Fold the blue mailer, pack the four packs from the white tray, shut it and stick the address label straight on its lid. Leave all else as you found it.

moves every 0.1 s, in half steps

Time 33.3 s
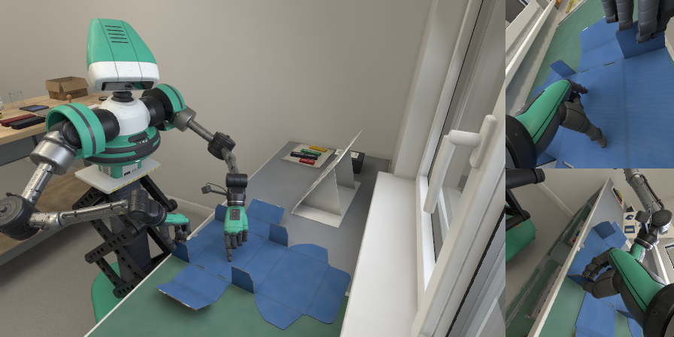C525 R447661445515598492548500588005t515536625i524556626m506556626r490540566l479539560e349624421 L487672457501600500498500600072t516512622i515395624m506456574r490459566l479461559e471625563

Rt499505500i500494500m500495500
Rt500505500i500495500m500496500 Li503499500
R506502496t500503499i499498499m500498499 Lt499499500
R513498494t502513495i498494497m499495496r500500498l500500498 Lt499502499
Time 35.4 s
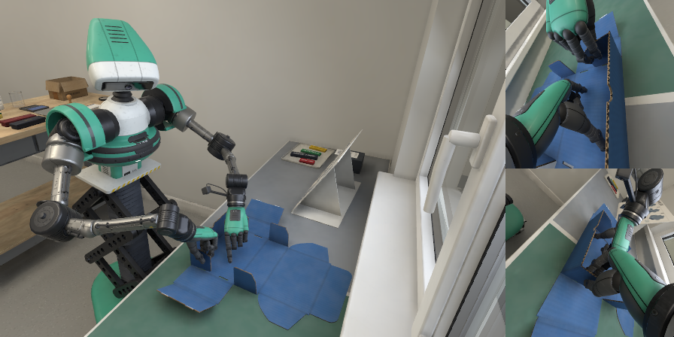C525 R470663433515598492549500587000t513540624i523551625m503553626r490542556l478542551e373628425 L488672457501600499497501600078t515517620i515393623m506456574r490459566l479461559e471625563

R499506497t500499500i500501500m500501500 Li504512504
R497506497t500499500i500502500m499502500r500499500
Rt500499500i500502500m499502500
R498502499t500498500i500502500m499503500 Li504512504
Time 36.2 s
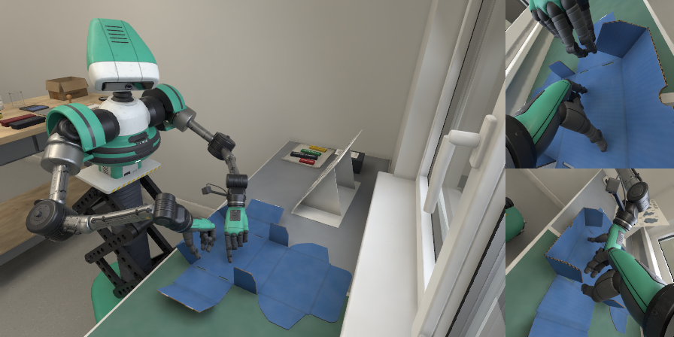C525 R468653433516598491549500587024t514527624i523567625m503567625r491541561l479540555e373625423 L488672457501600499497501600078t515517620i515394623m506456574r490459566l479461559e471625563

R548452475497500492500m503502500r500500502l500500502
R574482462494500487500r500500502 Li504513504
R590500455491500484500
R595508452491500484500r500500502l500500502
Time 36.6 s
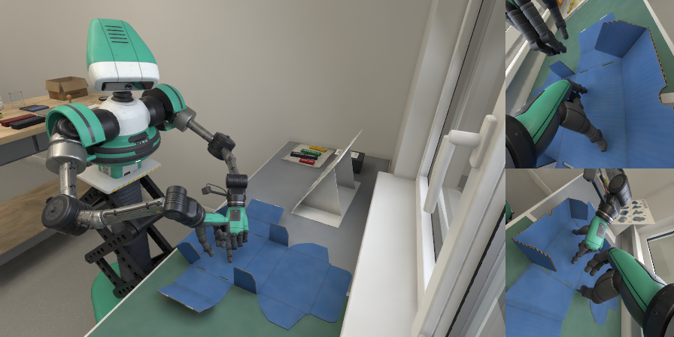C525 R482647425524596487549500587028t515525624i523568625m506568625r491541564l478540557e385622425 L488672456501600499497501600078t515518620i515394624m506456574r490459566l479461559e471625563

R590516455491500484500 Lt500499501
R578532459492500486500r500500502l500500502
R560552467493500491500l501499502
R532566482
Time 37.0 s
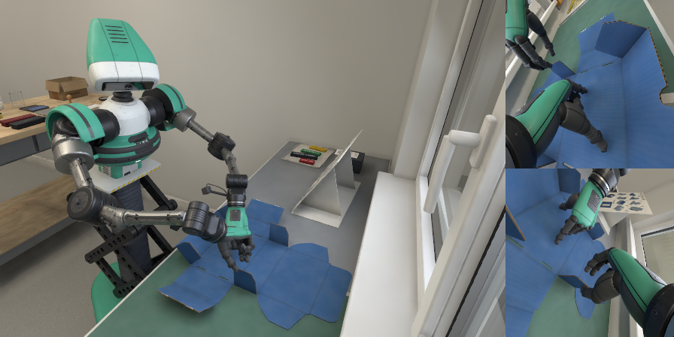C525 R499653417532593483548500587028t515525624i523568625m506568625r491540566l478539559e398618431 L488672456501600499497501600078t515518620i515395624m506456574r490459566l479461559e471625563

R509564493 Lt500498501
R501538496
R501512498
hold
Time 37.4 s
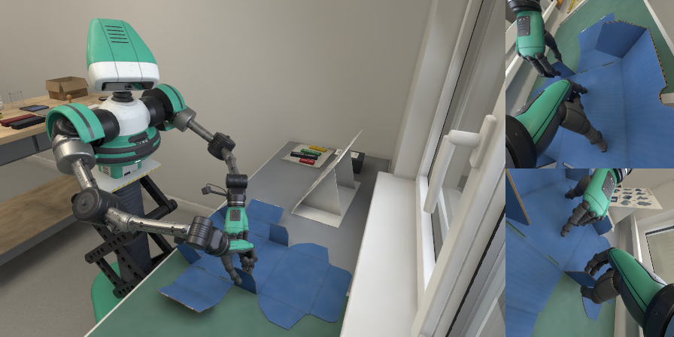C525 R500661416533593481549500587028t515525624i523568625m506568625r491540566l479539560e399620432 L488672456501600499497501600078t515518620i515395624m506456574r490459566l479461559e471625563

hold
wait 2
R500504500
R499504502
Li504511503
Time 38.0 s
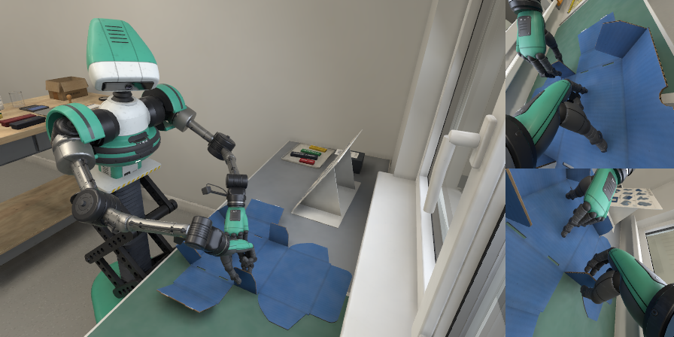C525 R499661416533593481549500587028t515525624i523568625m506568625r491540566l479539560e398620432 L488672456501600499497501600078t515518620i515395624m506456574r490459566l479461559e471625563

hold
R503502499 Li504510503
Rt500501500i500499500m500498500 Li504509503
Rt500504500i500496500m500495500
Rm500495500 Li504508503
Rt500504500i500496500m500494500 Li504508502
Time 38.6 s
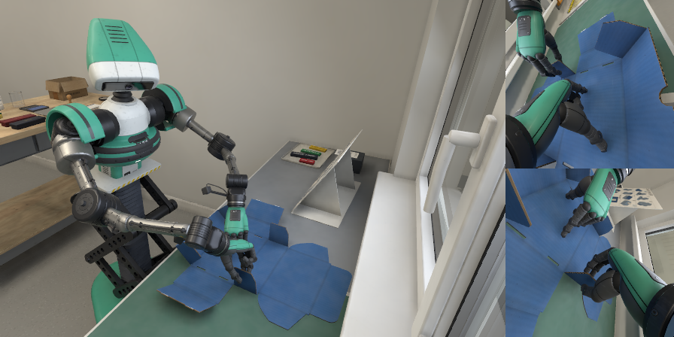C525 R500661416533593481549500587021t515528624i523565625m506564626r491540566l479539560e399620432 L488672457501600499497501600078t515518620i515394623m506456574r490459566l479461559e471625563

Rt500504500i500496500m500495500
Ri500496500m500494500 Lt499498500i504508502
Rt500504500i500496500m500494500
Rt500504500i500496500m500494499 Li504507502
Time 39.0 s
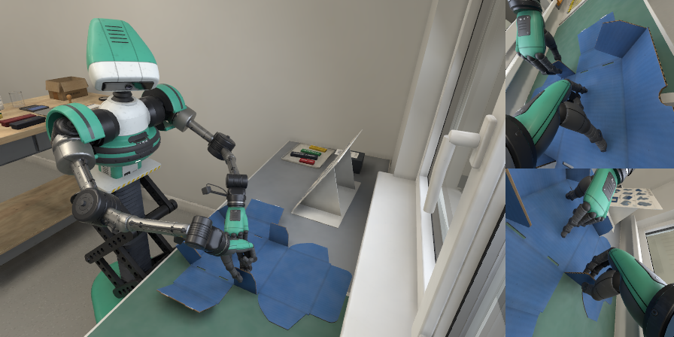C525 R500661416533593481549500587010t515533624i523560625m506556626r491540566l479539560e399620432 L488672457501600499497501600078t514517619i515394623m506456574r490459566l479461559e471625563

Rt500504500i500495500m500494499
Rt500504500i500495500m500495500
Rt500504500i500495500 Li504506502
Rt500499500i500495500m500501500 Lt500499501
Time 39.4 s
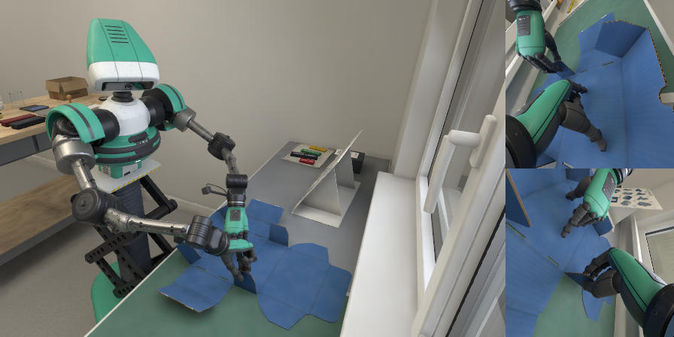C525 R500661416533593481549500587002t515536625i523554626m506552626r491540566l479539560e399620432 L488672457501600499497501600077t514517619i515393623m506456574r490459566l479461559e471625563

Rt500504499i500499500m500498499
Rt501514495i499496497m499493496r499500498l500500498
Rt503522491i498492495m499489494r500500497 Li504505502
Rt503524490i498490495m499487493r500500497l501500497
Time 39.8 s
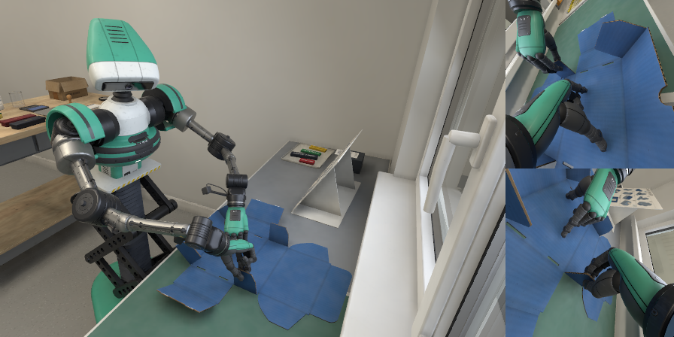C525 R500661416533593481549500587000t515539624i523552624m506551625r490540564l479539558e399620432 L488672457501600499497501600078t514517620i515393623m506456574r490459566l479461559e471625563

Ri498491496r500500497
R503498499500498500500r500500497l501501497
R504492501499494497500r500500497 Li504505502
R493488506498494495500r500500497l500500498
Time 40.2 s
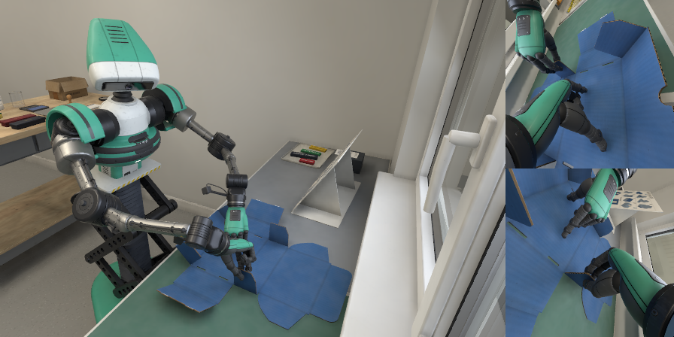C525 R499661417534592482546501589000t515539624i523551624m504551625r490540560l479540555e399620432 L488672457501600499497501600078t514517620i515393623m506456574r490459566l479461559e471625563

R479484511497498492500r500500497l500500498
R464486516497500490500 Li504504501
R455490522497500490500r500501498l500501498e432524476
R455498524497500492500
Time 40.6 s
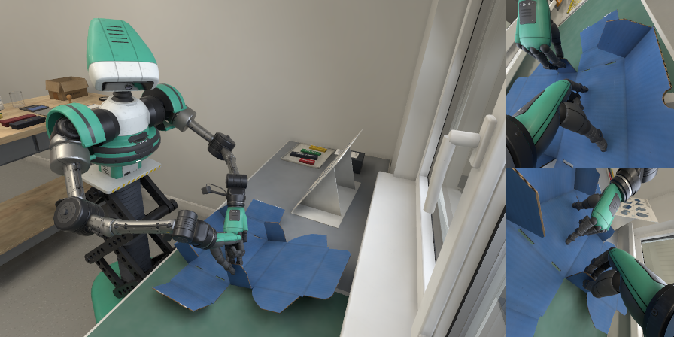C525 R492659420541589479546500589000t515538624i523551624m504550625r491541558l479540552e387626429 L487672457500600499498501600078t515517620i519393623m506456574r490459566l479461559e471625563

R455506524497500492500 Li501504501
R457516524497500492500t503523490m501488493r499501499l500501499
R460528521498498495500 Li500503501
R463540518 Li499503500
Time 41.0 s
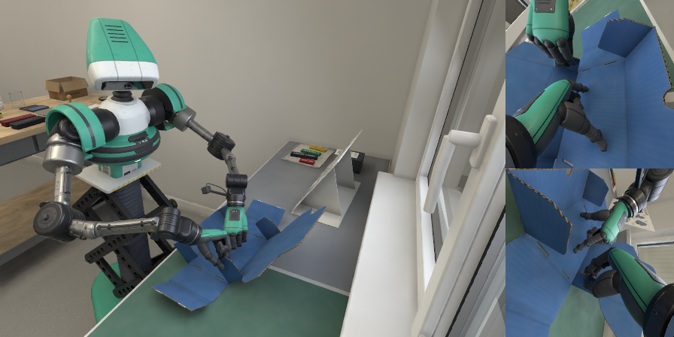C525 R484661425547585476546500589000t513538624i523551624m508550624r490542557l478541551e374630426 L487672457500600499498501600078t515517620i520393623m506456574r490459566l479461559e470625563

R468552516501500503500t505523490m498489494r500501499 Li498503500
R479548509
Li498503500
R501522496 Li497503500
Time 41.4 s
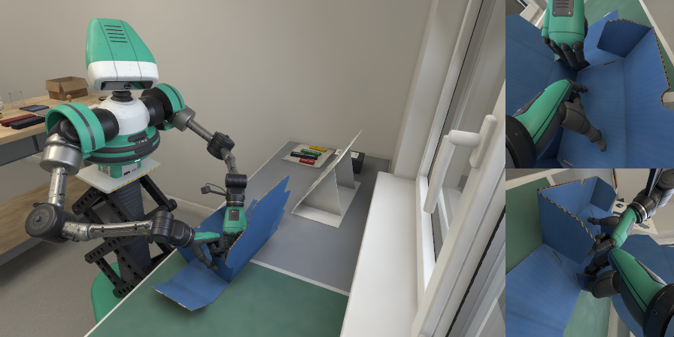C525 R480665427547585476546500589000t513538624i523551624m508550624r490542556l478541551e368632427 L486672457501600500499500600078t514517620i518392623m506456574r490459566l479461559e470625563

Li496503500
Rt506524490 L508528507t501496502i497504501
L507498509508496501500i497505502
R503520497 L507458511502496501500t502495503i498506502
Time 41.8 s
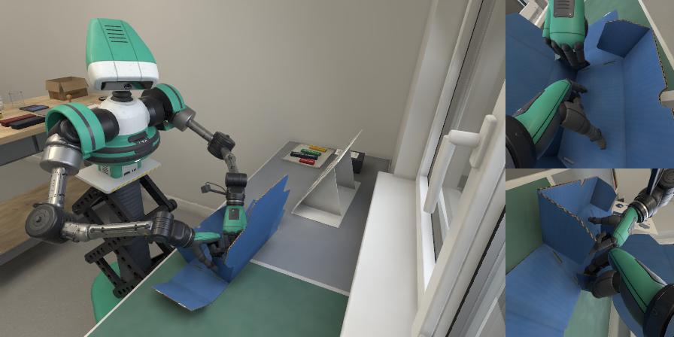C525 R480665427547585476546500589000t513538624i523551624m508550624r490542556l478541551e368632427 L487671458500600501498499600073t514514622i515395624m506456574r490459566l479461559e471624564

L506422507496496500500t501495502i498506502
Rt507524490i498492497m497489494 L500402504492496499500t500498501i500501500
L495412513489500500500i501499500
L495426519485504501500i501498499
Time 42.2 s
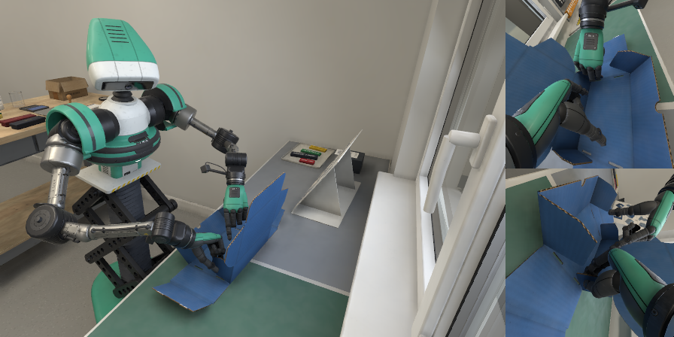C525 R480665427547585476546500589000t513538624i523552624m507550624r490542556l478541551e368632427 L487653460501600494497506600068t515510623i515400625m506456574r490459566l479461559e474621569

L491448531480510501500
L488464543476516502500e504510570
L486472548474520501500i500496499
L487476546474520501500
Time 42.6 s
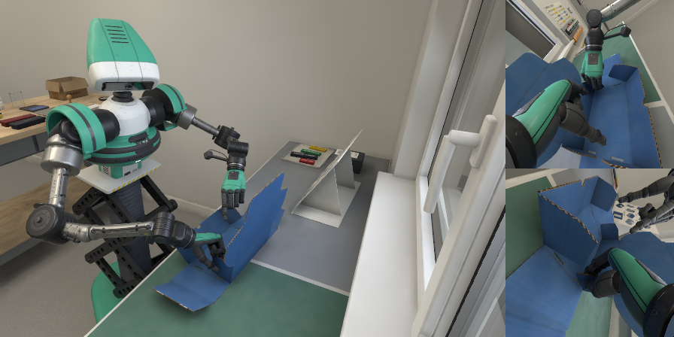C525 R480665427547585476546500589000t513538624i523552625m507550624r490542556l478541551e368632427 L484643469499597474508526596068t515510624i515399625m506456574r490459566l479461559e475622582

L491484531482512502500
L498496512
Rt508524490i498491496
hold
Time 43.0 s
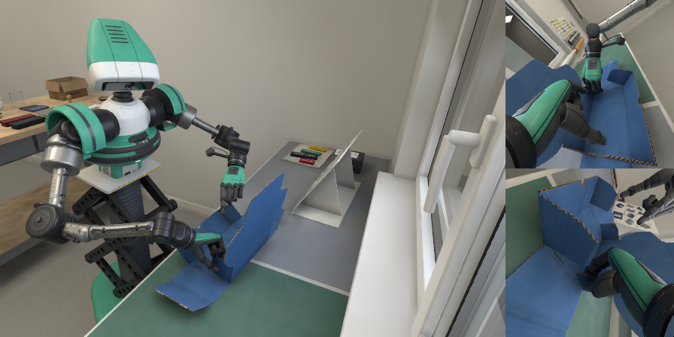C525 R480665427547585476546500589000t514539624i523552625m507550624r490542556l478541551e368632427 L483641471497595469511531594070t515511623i515396624m506456574r490459566l479461559e474624589

hold
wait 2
L501504496500502500500
hold
hold
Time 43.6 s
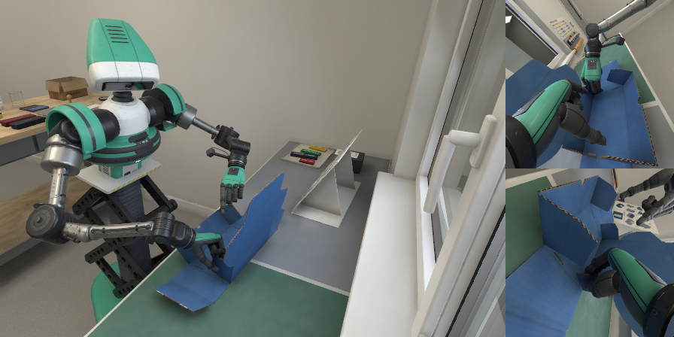C525 R480665427547585476546500589000t514539624i523552625m507550624r490542556l478541551e368632427 L483642471497595469512531594070t515511623i515396624m506456574r490459566l479461559e474624588

hold
Lt503499501i500499500m500500501
Lt527482502i502494498m500500512r500500502l500500501
Lt553453492i506477489m498480541r499498525l500502509
Lt554426472i509465477m497430547r495463552l494485536
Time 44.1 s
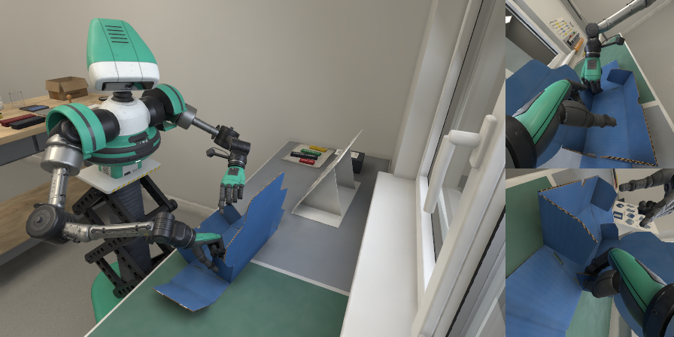C525 R480665427547585476546500589000t514539624i523552625m507550624r490542556l478541551e368632427 L483642471497595469512531594051t559479621i519381618m505447607r490460584l479463567e474624588

Lt523415455i509470476m499399515r492410537l483444541
Rt509524490 Lt490432458i506480481m501420487r494406505l480422516
Lt479463477i503492491m501464481l484437489
Lt485485492m500490491l495474485
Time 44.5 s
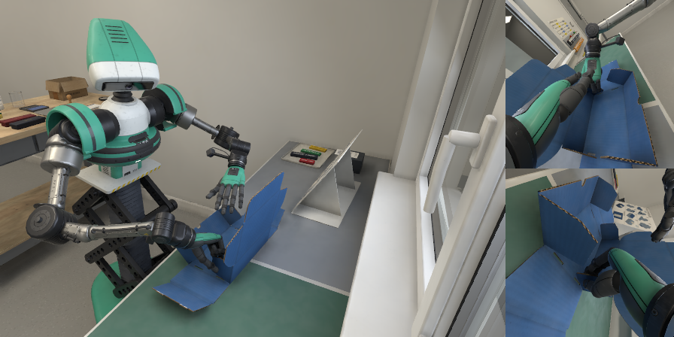C525 R480666427547585476546500589000t515539624i523552625m507550624r490542556l478541551e368632427 L483642471497595469512531594030t562400575i526358599m504352608r483362604l458383592e474624588

Lt492494497m500494493r500491491l502493493
L499516508497502501500t495498500i500500499m500495495l502495495
R499518497 L498552529488508504500i500500499l501495495
R498520499 L496584545479514505500t499500501i500500499
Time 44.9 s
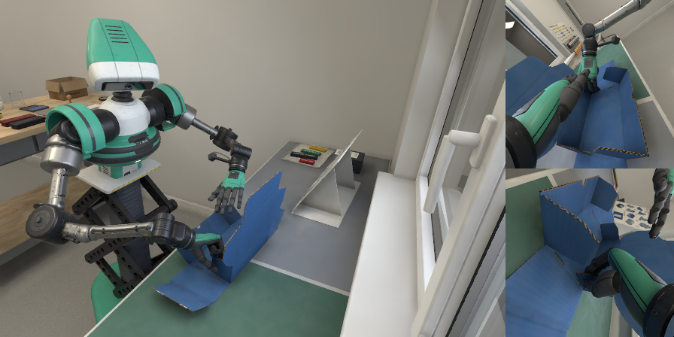C525 R480666427547585476546500589000t515539624i523552625m507550624r490542556l478541551e368632427 L482649475494593464515537592028t555396574i526361603m504346602r483355597l460377586e472627592

R498522499 L494598551477516504500i501496495
R499522497 L495592543482514504500
R497522497 L499576521
R497520497 L506556500497502501500t501500500
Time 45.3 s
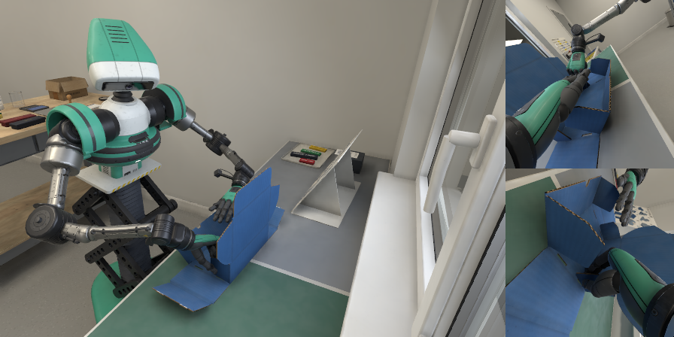C525 R480668428547585476546500589000t516539624i523552625m507550624r490542556l478541551e367633427 L481666482489588454522547586028t556396574i527360601m504346602r483355597l460377585e463636601

L519534488i500497496
R500516496t505523490 L532520484t499500500
R501516496501500503500 L537520482
L537526482
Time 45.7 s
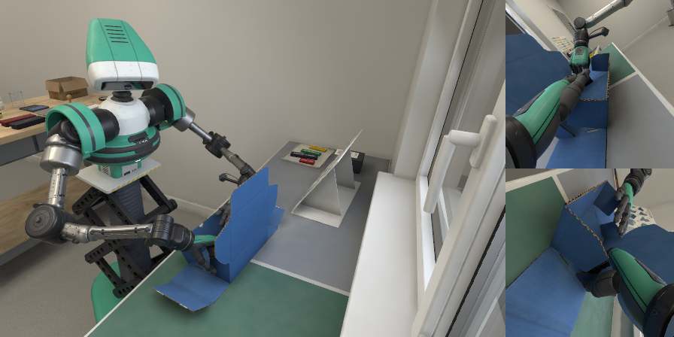C525 R479668428547585476545500589000t516539624i523552625m507550624r490542556l478541551e367633427 L487668479489588454521547586028t555396574i526360601m504346602r483355597l460377585e463637595

R501514496 L535530481
L535526481t499500500e506500468
L532528482t499499500
L523526485500500504500t499499500
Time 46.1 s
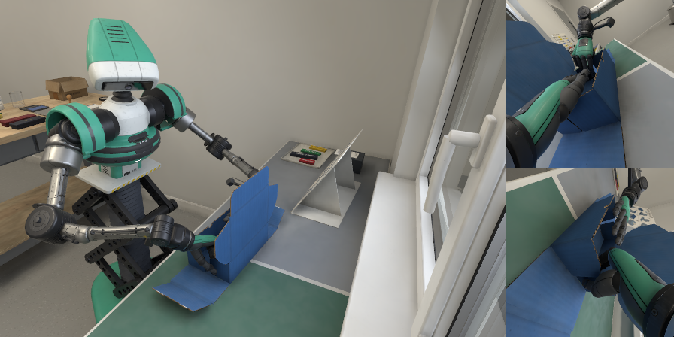C525 R479668428547585476545500589000t516539624i523552625m507550624r490542556l478541551e367633427 L494671475488589455521546586028t554395574i526360601m504346602r483355597l460377585e465636588

L508522490502500518500
L498516495503500527500t502501501
L496516499504498523500t500500501
L496516500504498518500
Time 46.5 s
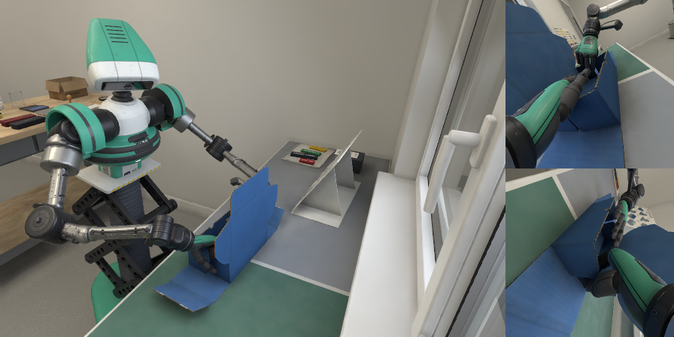C525 R479668428547585476545500589000t516539624i523552625m507550624r490542556l478541551e367633427 L493672474474587459513546588028t556396574i526360601m504346602r483355597l460377585e466636584

L496516500503500516500
L496516500501502513500t501501500
hold
L498518499502500507500
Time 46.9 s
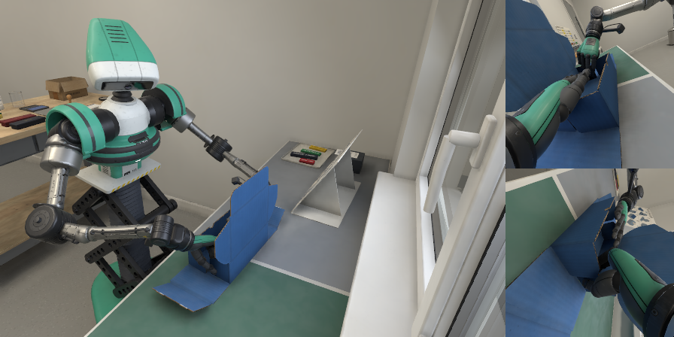C525 R479668428547585476545500589000t516539624i523552625m507550624r490542556l478541551e367633427 L493672474470586459511546588029t556396574i526360601m504346602r483355597l460377585e466636583

Rt504523489i498491496r500501500 Lt500500501
Lt502501500l501500501
Lt500499500
L498522499
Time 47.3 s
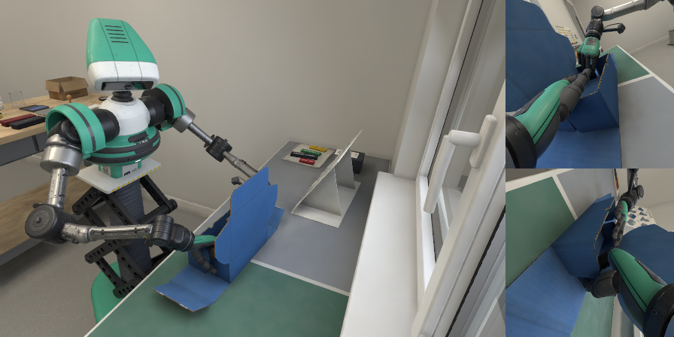C525 R479668428547585476545500589000t516539623i523552625m507550624r490543556l478541551e367633427 L493672474470586459511546588029t557397574i526360601m504346602r483355597l461377585e466636583

L497526501
L497528501l500503503
Lt499500500
L497528501l500502501
Lt499500500l499499498
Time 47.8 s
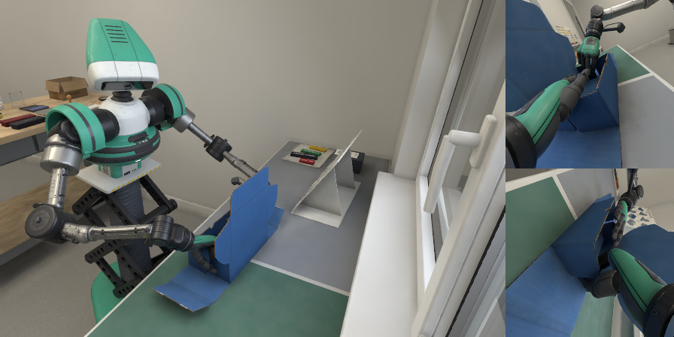C525 R479668428547585476545500589000t516539623i523552625m507550624r490543556l478541551e367633427 L493672474471586459511546588028t555396574i526360601m504346602r483355597l461380588e466636583

L497528501l499497496
Lt499499500l499497496
Rt502514495i499495498m499493497 Lt501500500
R501510496t500502499i500499499m500499499 Ll500499498
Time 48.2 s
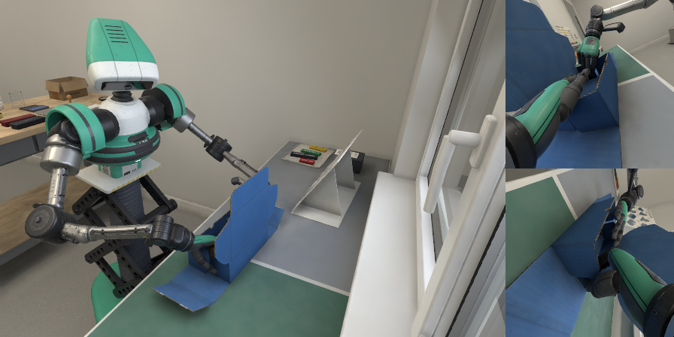C525 R479668428547585476545500589000t515539624i523553625m506551625r490543556l478541551e367633427 L493672475471586459511546588028t555396574i526359601m504346602r483355597l460377584e466636583

R501508496t500499500i500501500m500501500 L498530499l500498498
R503506497t500499500i500501500m500501500 Ll499498498
R501490498504504506500t500498500i500502500m500502500 Lt499500501
R496456499509512516500t501498500i500503500m500502500 Ll500500501
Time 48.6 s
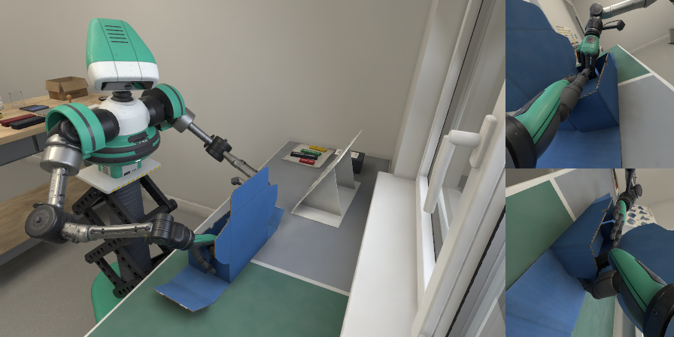C525 R478666428543587477547500588003t515536624i523555625m507554625r490543556l478541551e368632427 L493672474471586459511546588028t556396574i526359601m504346602r483355597l459374581e466636583

R494426500514518525500t500493500i500508500m500511500r500498502l500499501 Ll500501502
R494416500515520527500i500508500m500513499r500498504l500499503 Lt501501500l501503504
R491428496517522523500m500509500r500497504l501497504 Ll501502502
R483454483518526520500t500498501m500502501r500499506l501499505 Lt499500500l501501502
